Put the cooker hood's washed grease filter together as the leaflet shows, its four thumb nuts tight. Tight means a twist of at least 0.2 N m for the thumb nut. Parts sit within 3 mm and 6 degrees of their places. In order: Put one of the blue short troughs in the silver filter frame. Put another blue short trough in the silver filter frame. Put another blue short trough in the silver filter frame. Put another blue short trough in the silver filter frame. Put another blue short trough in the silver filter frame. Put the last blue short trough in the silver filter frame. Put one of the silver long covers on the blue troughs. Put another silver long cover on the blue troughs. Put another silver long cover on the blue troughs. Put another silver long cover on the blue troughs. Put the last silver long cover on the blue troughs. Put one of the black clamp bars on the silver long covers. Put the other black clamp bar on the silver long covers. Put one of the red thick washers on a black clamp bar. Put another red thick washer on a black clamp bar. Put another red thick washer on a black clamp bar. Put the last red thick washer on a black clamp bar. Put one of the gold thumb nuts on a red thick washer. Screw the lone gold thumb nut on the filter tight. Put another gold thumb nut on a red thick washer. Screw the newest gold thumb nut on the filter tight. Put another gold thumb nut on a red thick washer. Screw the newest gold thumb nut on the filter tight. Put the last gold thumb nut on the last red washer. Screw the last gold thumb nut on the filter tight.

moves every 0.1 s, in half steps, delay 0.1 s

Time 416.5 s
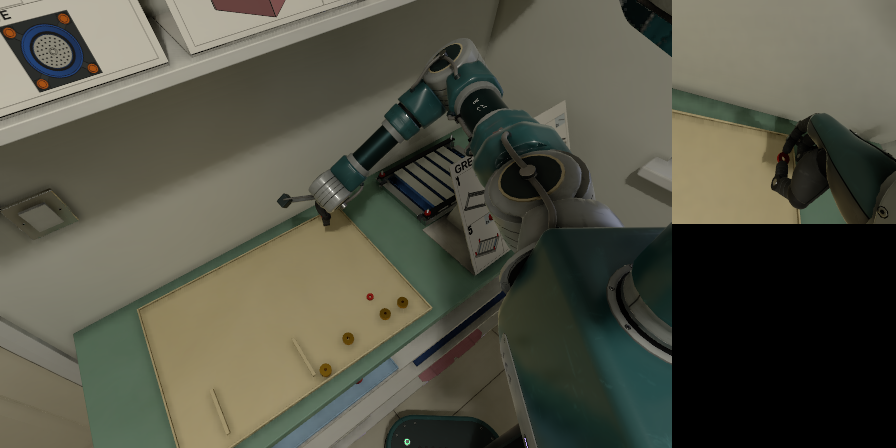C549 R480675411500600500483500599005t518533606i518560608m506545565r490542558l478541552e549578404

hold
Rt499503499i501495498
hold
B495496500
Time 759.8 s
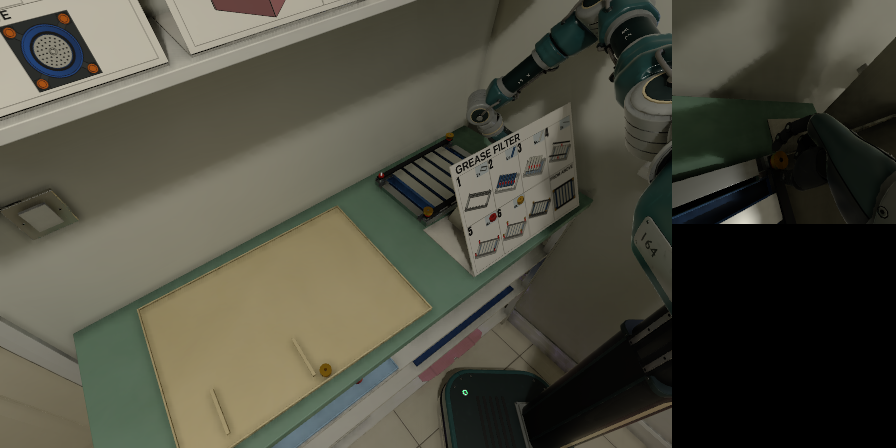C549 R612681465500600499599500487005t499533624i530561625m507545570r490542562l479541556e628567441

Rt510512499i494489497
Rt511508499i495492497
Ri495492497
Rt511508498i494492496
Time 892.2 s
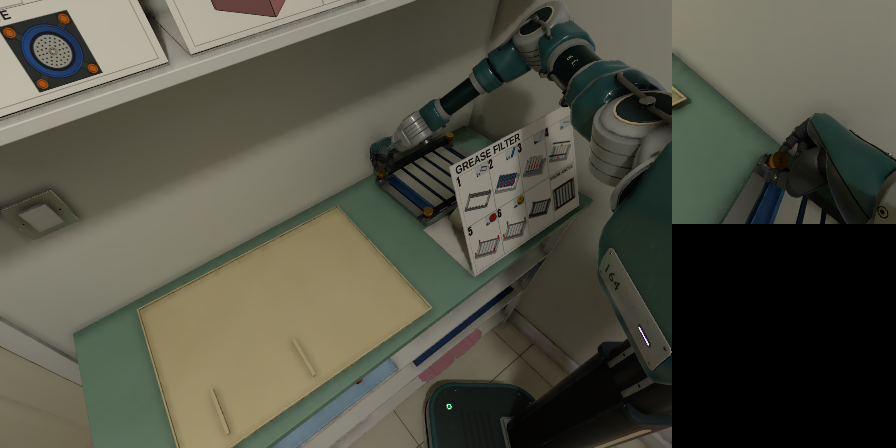C549 R521681463500600500432500574013t516526624i516565625m507545569r490542562l479541556e597575431

Rt494499500i506500500
Rt487503500i512497500
Rt485507500i514493500
R502500498t489508500i509492500
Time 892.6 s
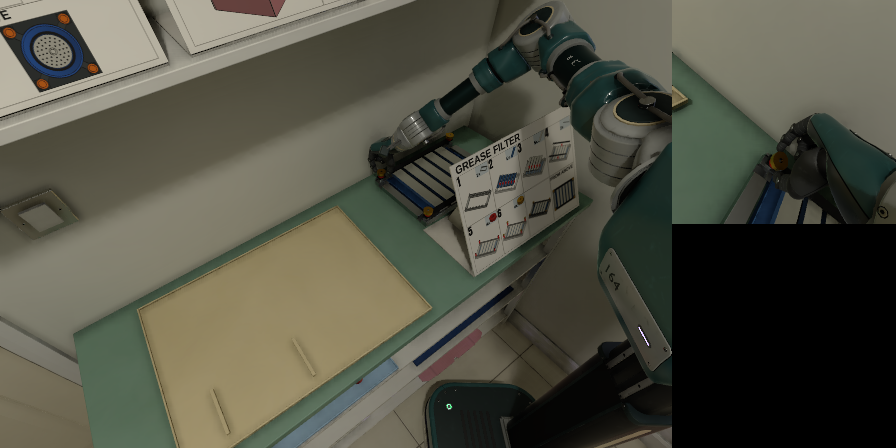C549 R521681462500600500432500574013t507526624i524565625m506545569r490542562l479541556e597575431

Rt498509500i502492499
Rt506510499i496490498
Rt509512499i493489497
Rt511508499i494491497
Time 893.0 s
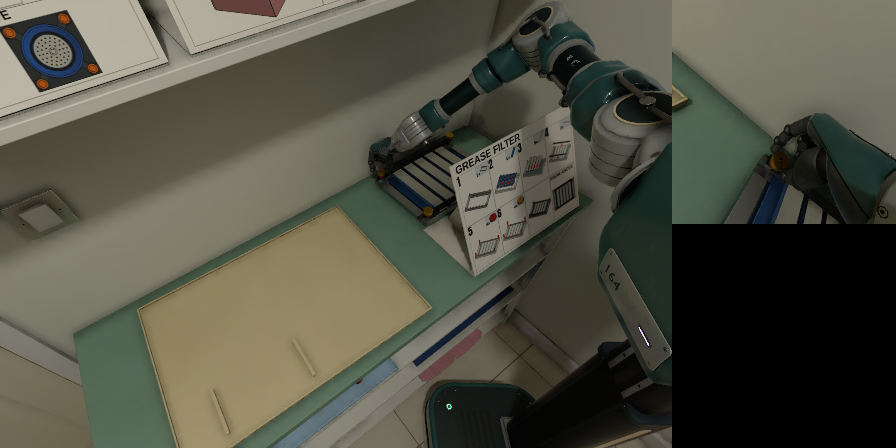C549 R521682462500600500432500574003t501533624i530558625m506545569r490542562l479541556e596575431

Ri494491497
Rt511508498
Rt512508498i494491496
Rt512509497i493491495
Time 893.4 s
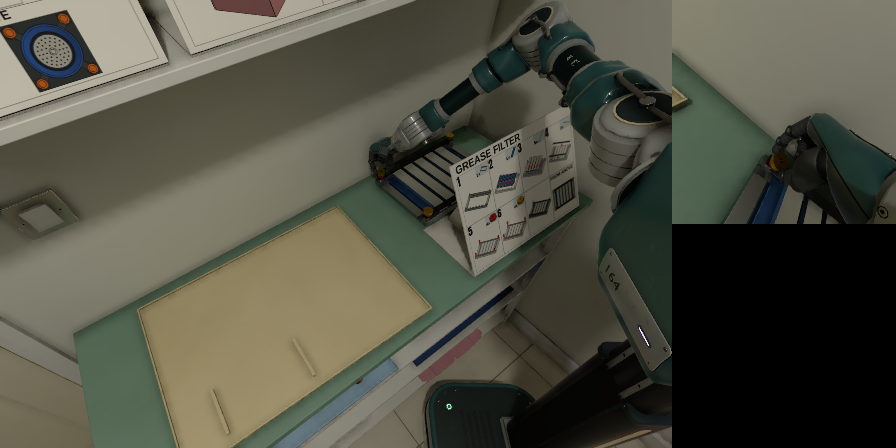C549 R521682462500600500432500574005t503532624i527559626m506545569r490542562l479541556e596575431

Rt513510497i493491495
Rt512511497i494489496
Rt511512496i496488496
Rt509513496
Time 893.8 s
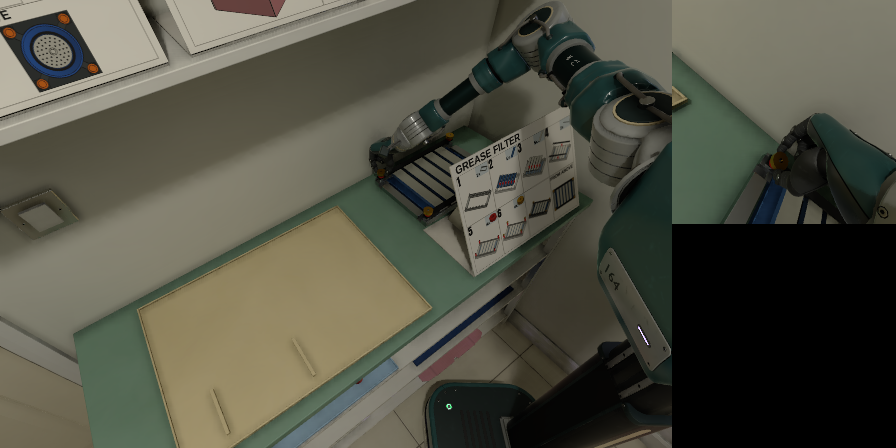C549 R521682462500600500432500574011t512528624i518563625m506545569r490542562l479541556e596575431

Rt503500499i498499499
Rt501497500i499502500
Ri500503500
Rt496498500i504501500
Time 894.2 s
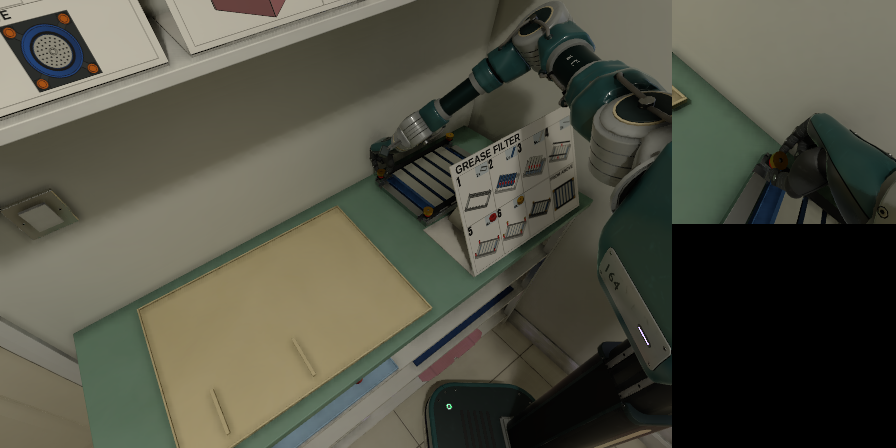C549 R521682462500600500432500574014t516526624i515565625m507545569r490542562l479541556e597575431

Rt490501499i510499499
Rt485505499i514495499
Rt486507500i512493500
Rt494508500i505492500
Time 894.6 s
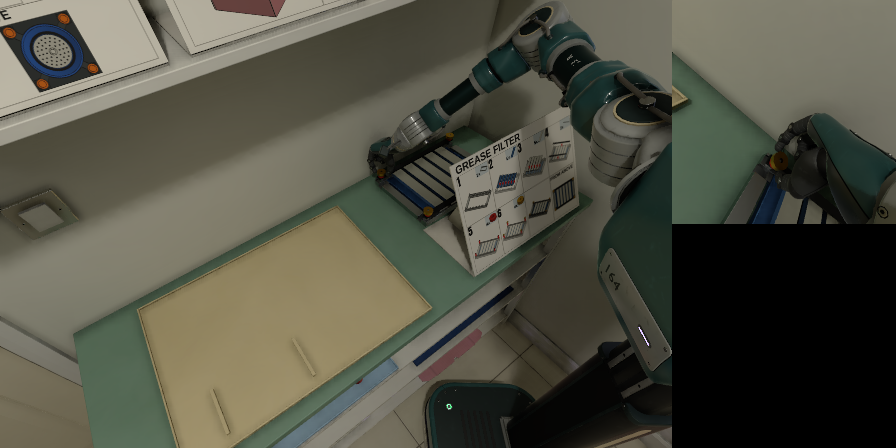C549 R521682462500600500432500574011t504528623i527563625m506545569r490542562l479541556e596575431

Rt503510500i497490499
Rt509512499i493489497
Rt511508499
hold
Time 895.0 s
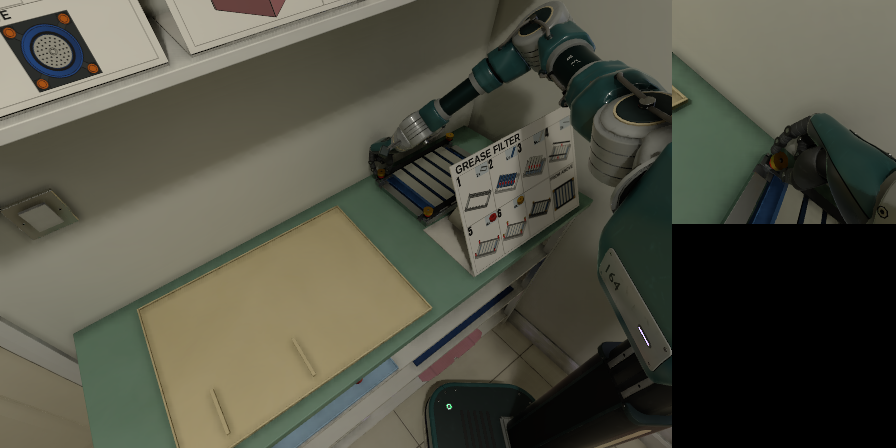C549 R521682462500600500432500574002t501534624i528557625m506545569r490542562l479541556e596575431

Ri495492497
Rt510508498i495492496
Rt510508498i494492496
Rt511509497i494491496
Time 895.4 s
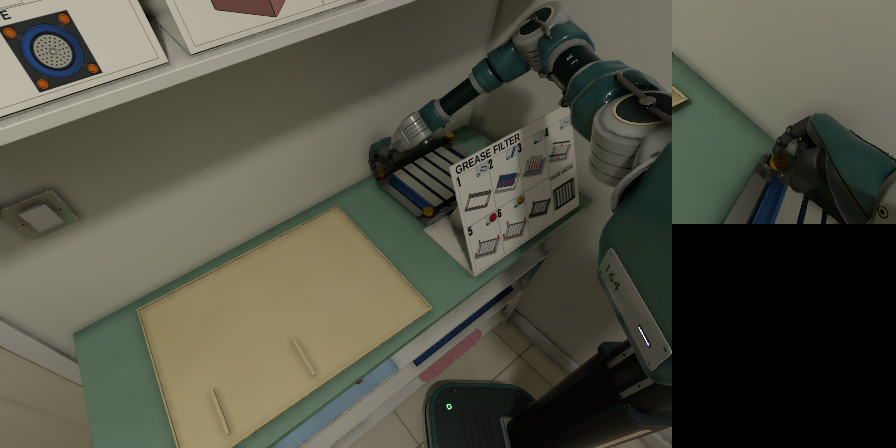C549 R521682462500600500432500574005t505532624i526559625m506545569r490542562l479541556e596575431

Rt511509497
Rt510510497i495490496
Rt509511497
Rt503501499i497500499
